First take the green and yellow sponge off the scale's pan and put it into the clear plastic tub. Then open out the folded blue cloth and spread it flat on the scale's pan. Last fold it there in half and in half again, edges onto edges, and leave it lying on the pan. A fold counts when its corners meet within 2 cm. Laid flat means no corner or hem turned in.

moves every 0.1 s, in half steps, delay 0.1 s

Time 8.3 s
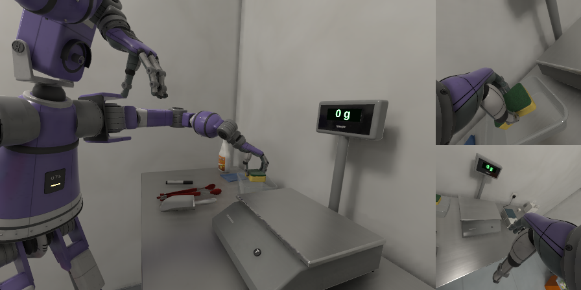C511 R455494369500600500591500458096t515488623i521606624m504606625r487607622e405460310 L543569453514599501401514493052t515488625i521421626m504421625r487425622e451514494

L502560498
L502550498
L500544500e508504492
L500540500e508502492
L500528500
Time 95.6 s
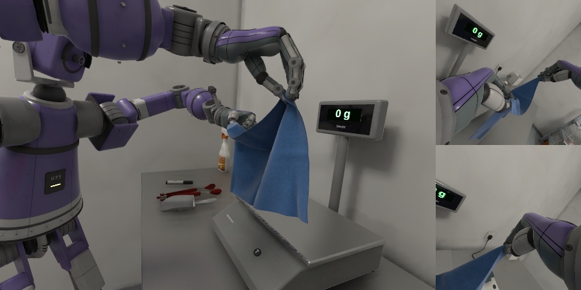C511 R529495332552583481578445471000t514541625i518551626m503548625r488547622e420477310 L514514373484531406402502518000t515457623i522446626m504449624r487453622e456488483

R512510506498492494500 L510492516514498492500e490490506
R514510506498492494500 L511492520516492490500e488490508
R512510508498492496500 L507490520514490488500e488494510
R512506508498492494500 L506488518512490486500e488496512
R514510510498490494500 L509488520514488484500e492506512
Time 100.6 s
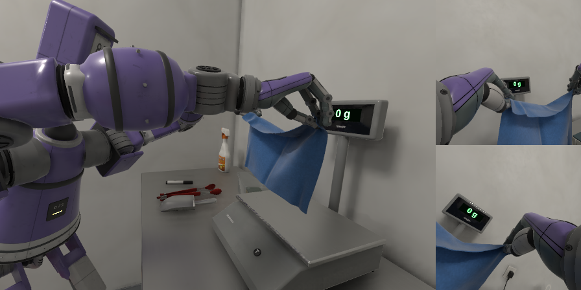C511 R547505345576564507564423506000t514541625i518551626m503548625r488547622e428505308 L528505398568557454428564474000t515457623i522446626m504449624r487453622e460517484

Re500506504 L500500500
L500502500
hold
hold
hold
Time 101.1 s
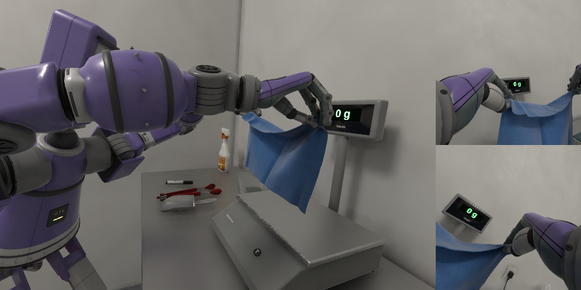C511 R547505345577564507564423506000t514541625i518551626m503548625r488547622e428506309 L528505398568557454428564474000t515457623i522446626m504449624r487453622e460520483

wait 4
R502502500 L502502502
R516508504500500498500 L516508508502498496500
R530516511500500494500 L530514515506496494500e508526502
R542522515500502494500 L541522523506496492500e508534504
R546522517500502492500 L549524527506496490500e508542506
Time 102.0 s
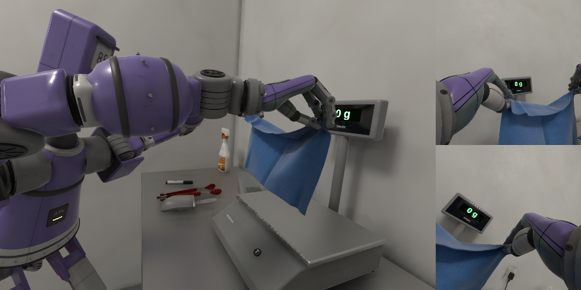C511 R550507346578563507562422506000t514541625i518551626m503548625r488547622e430509312 L531507400570556456430566474000t515457623i522446626m504449624r487453622e461522484

R548520519500502490500 L549524529508496488500e506536504
R550524517500502490500 L549526527508496490500
R548522515500502488500e537554555 L551524525506496492500
R546522515500502488500e532558565 L551524523504498494500
R542522513502504488500e530552577 L546522519
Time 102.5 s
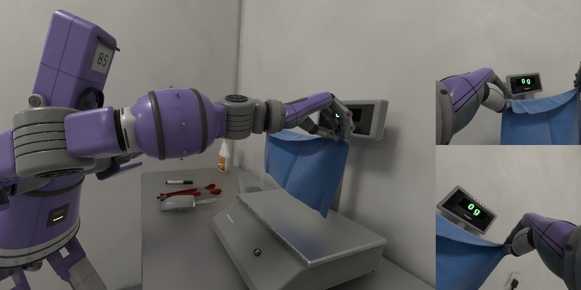C511 R563512351582556506556417505000t514541625i518551626m503548625r488547622e440519324 L544513407576553462436573476000t515457623i522446626m504449624r487453622e462530485

R534516513500504488500e520538585 L536516515
R518510506500502492500 L518508506
hold
L498500498
L500500500
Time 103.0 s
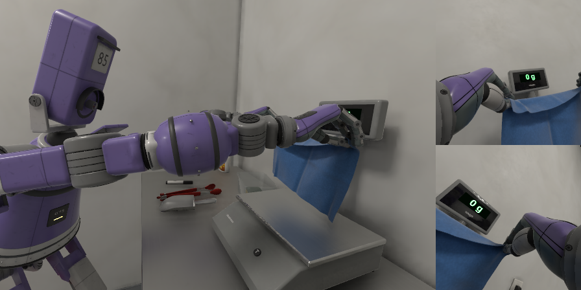C511 R570516353586550505550413503000t514541625i518551626m503548625r488547622e444527339 L552517410576553463437574477000t515457623i522446626m504449624r487453622e462531485

hold
hold
R500500500
hold
hold
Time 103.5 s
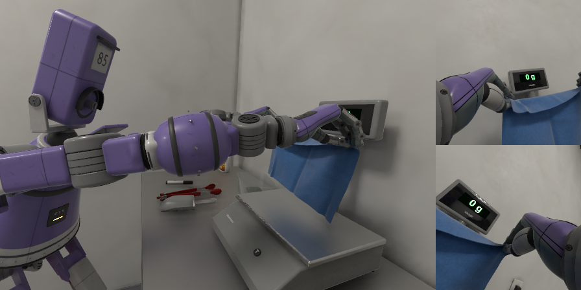C511 R570515353587550505550413503000t514541625i518551626m503548625r488547622e444527339 L552517410576553463437575477000t515457623i522446626m504449624r487453622e462531485

hold
hold
hold
hold
hold
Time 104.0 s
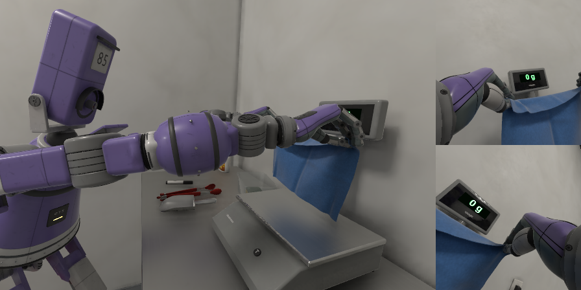C511 R570516353587550505550413503000t514541625i518551626m503548625r488547622e444527339 L552517410576553463437575477000t515457623i522446626m504449624r487453622e462531485

hold
hold
hold
hold
hold
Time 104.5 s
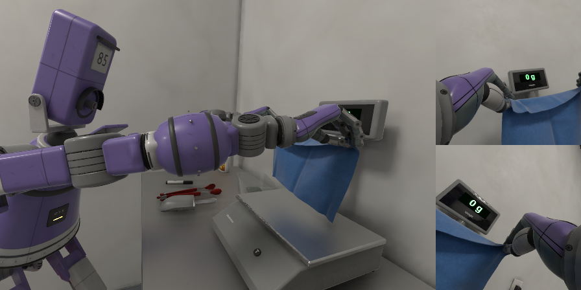C511 R570516353587550505550413503000t514541625i518551626m503548625r488547622e444527339 L552517410576553463437575477000t515457623i522446626m504449624r487453622e462531485

hold
hold
hold
hold
hold
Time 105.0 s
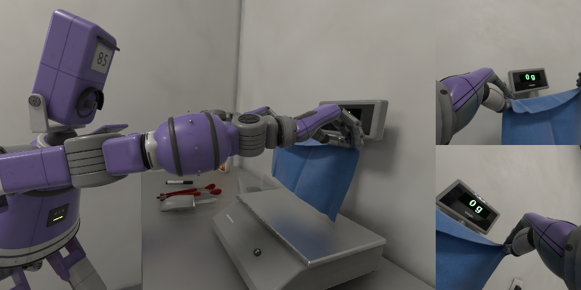C511 R570516353587550505550413503000t514541625i518551626m503548625r488547622e444527339 L552517410576553463437575477000t515457623i522446626m504449624r487453622e462531485

hold
hold
hold
hold
hold
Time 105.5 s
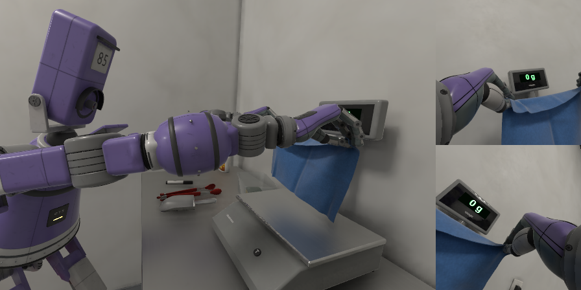C511 R570516353587550505550413503000t514541625i518551626m503548625r488547622e444527339 L552517410576553463437575477000t515457623i522446626m504449624r487453622e462531485

hold
hold
hold
hold
hold
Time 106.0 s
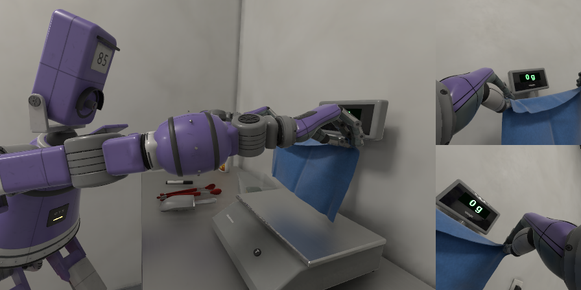C511 R570516353587550505550413503000t514541625i518551626m503548625r488547622e444527339 L552517410576553463437575477000t515457623i522446626m504449624r487453622e462531485

hold
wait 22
L500516500
L502532500
L504540500
L502534500
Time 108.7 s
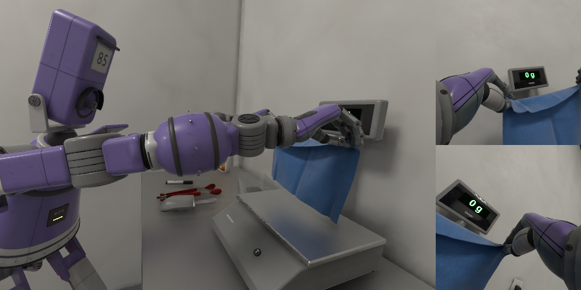C511 R570516353587550505550413503000t514541625i518551626m503548625r488547622e444527339 L552520410576553463437574477000t515457623i522446626m504449624r487453622e462532486

L500522500
L500508500
hold
hold
hold
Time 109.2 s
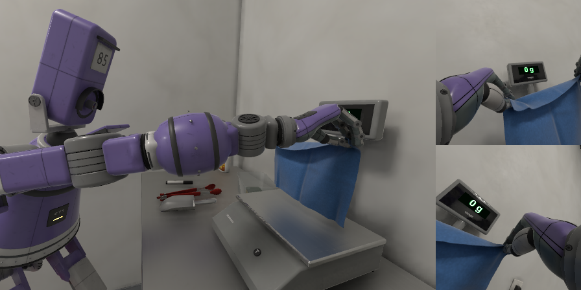C511 R570516353587550505550413503000t514541625i518551626m503548625r488547622e444527339 L552525410576553463437575477000t515457623i522446626m504449624r487453622e462534486

hold
hold
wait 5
R492520498500498504500 L494514496500500502500
R484536494500498506500 L488530494502500504500
R474542485500498508500 L480538489504500508500
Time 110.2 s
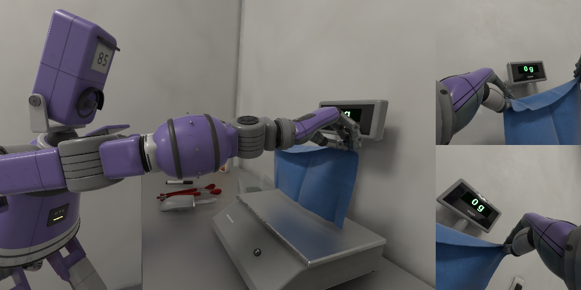C511 R569518353586552505551414504000t514541625i518551626m503548625r488547622e444528336 L551527410576553463437574477000t515457623i522446626m504449624r487453622e462534486

R468542487498496512500 L476538491504498510500
R464540487498494516500 L472536491504498510500
R460542485498494518500 L468534489504500510500
R460542483498494518500 L466532487506500510500
R460540485498494518500 L466532487506498512500
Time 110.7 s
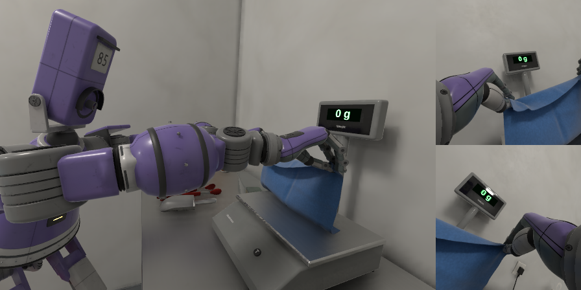C511 R560530349579561507561421507000t514541625i518552626m503548625r488547622e439529316 L544536407571561465431569479000t515457623i522446626m504449624r487453622e462536487

R460538485498494518500 L466532485506498512500
R460538485498494516500 L468532485504500512500
R460538485500494516500 L468532487504500512500
R460542485500494518500 L466534487506500512500e502492494
R462540487498494518500 L468532487506500510500
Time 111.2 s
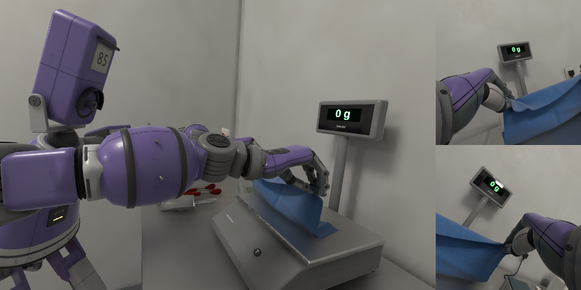C511 R549541345568572510571431511000t514541625i518552626m503548625r488547622e433526303 L535545403565569468424562481000t515457623i522446626m504449624r487453622e462536486

R462540487498494516500 L468532487504498510500
R462540485498494516500 L468534487504498510500
R462542485498496516500 L468534487504500510500
R462542487498496514500 L468534487504500510500
R464542487500496514500 L468534487504500508500
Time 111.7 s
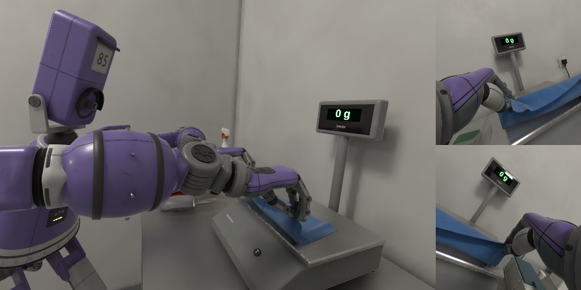C511 R538552341557581511580442516000t514541625i518552626m503548625r488547622e427523296 L526555400558576471419556483000t515456623i522446626m504449624r487453622e464536485

R464542485500496510500 L470534487504500506500
R464542487 L470532487
R466540489 L472530489
R472532491 L478526491
R484518496 L488516496500500502500
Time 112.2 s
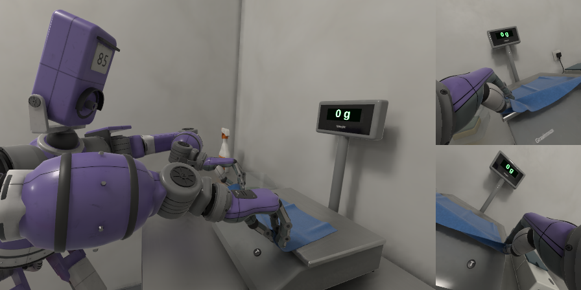C511 R529563338552584511582446518000t514541625i518551626m503548625r488547622e421527288 L518563397556578473417553484000t515456623i522446626m504449624r487453622e466537482

L496506498
R500502500
hold
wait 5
L498498502t503483493
Lt502491496i498508496m501498500r500494500
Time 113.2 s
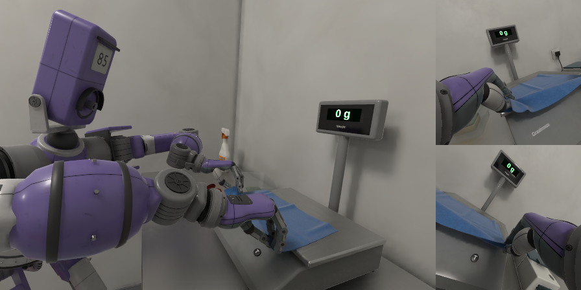C511 R528564337552584511582446518000t514541625i518551626m503548625r488547622e420529286 L517565396555579473417553484000t515456623i522446626m504449624r487453622e467538481

L496498502t501507500i499495499m500489501r500487500
L494498502t500518501i499488499m500483501r499479500
L492496504502500506500t500521502i500484499m500484501r500483500
L490496508506500512500i500487500r501491500
L490496512508500516500t500506500i500494500r501496500
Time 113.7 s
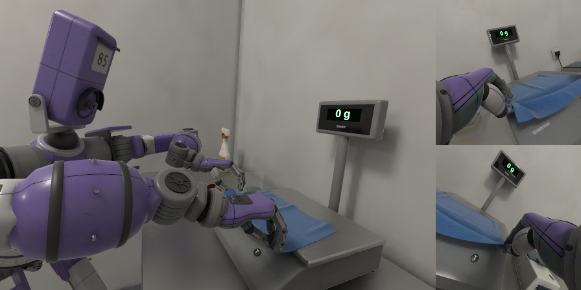C511 R528564337552584511582446518000t514541625i518551626m503548625r488547622e420529286 L516564397554580473416552484020t515470624i521436625m504434625r487434622e467537482

L488494518510500516500t500501500i500499500e490484506
L483492526513500522500i500501500e486478512
L479488529515500528500
L483484528517500530500m500501500
L493476522519502531500
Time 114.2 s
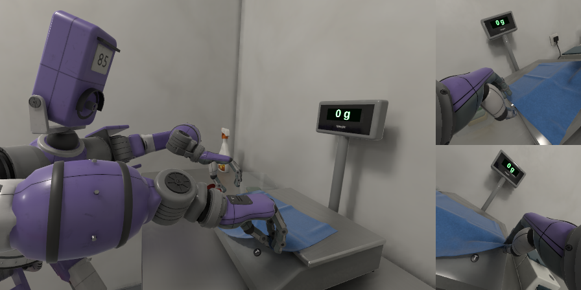C511 R528564337552584511582446518000t514541625i518551626m503548625r488547622e420529286 L511563403538591482408536488031t515476624i521431625m504430625r488430622e464533484

L518456506521508527500
L542438491523512523500
L565442472520514519500
L575464454514514512500
L580492442508512508500e538476431
